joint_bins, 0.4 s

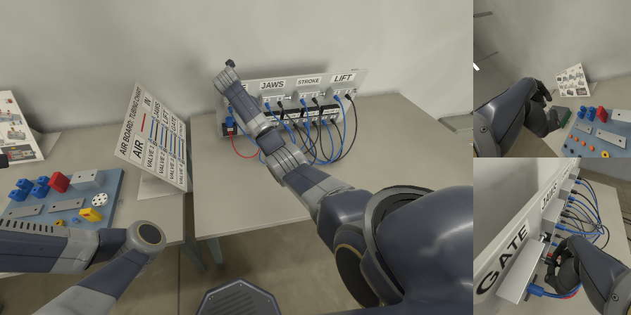R joints 7 64 -26 48 -10 -96 115, 700 -277 1035, 44 9 -89, -15 -97 -17, 2, tips 18 35 105, 19 57 107, 7 45 63, -10 43 56, -22 42 51. L joints -15 48 46 125 -22 -82 -25, 481 420 1209, 47 33 -82, -67 -47 -57, 9, tips 17 -30 106, 18 -65 108, 7 -43 74, -10 -40 66, -21 -39 59. Torso joints 657. Base. Head -20 50. Camera 106 -27 1514, 60 -22 -77, -34 -94 0

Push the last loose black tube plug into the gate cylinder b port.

125 133 129 117 127 130 134 0 128 128 128 128 128 128 128 128 128 128 128 128 128 128 128 128 128 128 128 128 128 128 24 128 128 128 128 128 128 128 128 128 128 128 128 128 128 128 128 128 128 128 128 128
